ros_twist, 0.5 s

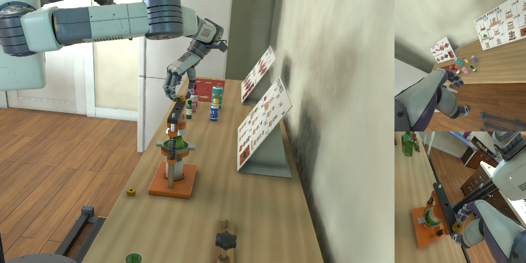R 521 -172 276, 0 0 -100, -99 -14 0, 38, tips 15 20 124, 24 73 125, 6 73 125, -10 40 66, -21 39 60. L 471 329 382, 0 0 -100, -100 0 0, 52, tips 15 -13 124, 24 -80 125, 7 -80 125, -10 -40 66, -21 -39 60. Base. Camera 35 -1243 636, 43 82 -38, 90 -44 7

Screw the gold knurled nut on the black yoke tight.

right_twist: {linear: {x: 0.001, y: 0.000, z: -0.001}, angular: {x: 0.00, y: 0.00, z: -0.01}}
right_gripper: {position: 0.027}
right_thumb: {thumb_x: -0.001, thumb_y: 0.011, thumb_z: 0.000}
right_index: {index_x: 0.000, index_y: -0.010, index_z: 0.000}
right_middle: {middle_x: 0.002, middle_y: -0.010, middle_z: 0.000}
right_ring: {ring_x: 0.000, ring_y: 0.000, ring_z: 0.000}
right_little: {little_x: 0.000, little_y: 0.000, little_z: 0.000}
left_twist: {linear: {x: 0.000, y: 0.000, z: 0.000}, angular: {x: 0.00, y: 0.00, z: 0.00}}
left_gripper: {position: 0.053}
left_thumb: {thumb_x: 0.000, thumb_y: 0.000, thumb_z: 0.000}
left_index: {index_x: 0.000, index_y: 0.000, index_z: 0.000}
left_middle: {middle_x: 0.000, middle_y: 0.000, middle_z: 0.000}
left_ring: {ring_x: 0.000, ring_y: 0.000, ring_z: 0.000}
left_little: {little_x: 0.000, little_y: 0.000, little_z: 0.000}
cmd_vel: {linear: {x: 0.000, y: 0.000}, angular: {z: 0.000}}
